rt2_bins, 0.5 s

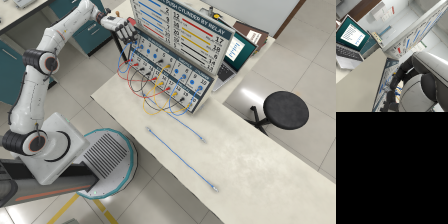R 790 71 179, -4 -59 -81, 36 -76 54, 0, tips 25 52 155, 27 79 156, 9 64 89, -15 62 79, -31 60 72. Base. Camera 399 -587 892, 24 26 -93, 65 -76 -5

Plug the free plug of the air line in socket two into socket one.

0 130 128 126 128 128 128 254 128 131 127 128 126 127 128 128 128 128 128 128 128 128 128 128 128 128
